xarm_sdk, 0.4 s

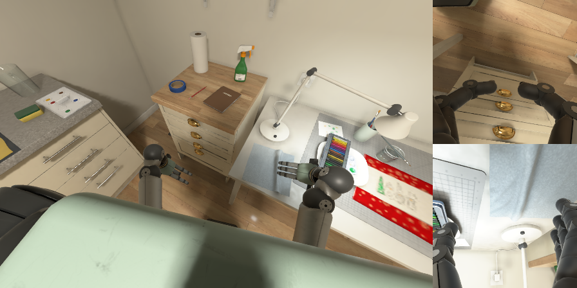R 454 -278 871, 50 1 -87, -1 100 1, 126, tips 0 -73 145, 23 72 147, 0 72 147, -23 72 147. L 368 312 747, 7 0 -100, 9 100 0, 24, tips 0 25 129, 23 -103 129, 0 -17 131, -23 -103 129. Base. Head 12 55. Camera 122 15 1463, 55 12 -82, 21 -98 0
right.set_servo_cartesian([453.7, -278.1, 870.5, 179.7, 30.0, -179.7])
right.set_gripper_position(850)
right.move_thumb(0.0, -73.5, 145.0)
right.move_index(23.0, 71.6, 147.0)
right.move_middle(0.0, 71.6, 147.0)
right.move_ring(-23.0, 71.6, 147.0)
left.set_servo_cartesian([368.2, 311.9, 747.3, 179.9, 3.9, 174.7])
left.set_gripper_position(164)
left.move_thumb(0.0, 24.8, 129.0)
left.move_index(23.0, -102.7, 129.1)
left.move_middle(0.0, -17.3, 130.8)
left.move_ring(-23.0, -102.7, 129.1)
base.move(0.0, 0.0, 0.0)
head.move(12.1, 55.4)

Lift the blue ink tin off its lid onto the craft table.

right.set_servo_cartesian([453.7, -277.9, 870.4, 179.6, 30.0, -179.8])
right.move_thumb(0.0, -73.5, 144.9)
right.move_index(23.0, 71.5, 147.1)
right.move_middle(0.0, 72.4, 146.8)
right.move_ring(-23.0, 72.4, 146.8)
left.set_servo_cartesian([415.4, 275.9, 822.9, 178.3, 14.5, 174.7])
left.set_gripper_position(126)
left.move_thumb(0.0, 22.0, 128.1)
left.move_index(23.0, -102.0, 129.3)
left.move_middle(0.0, -14.2, 128.8)
left.move_ring(-23.0, -102.0, 129.3)
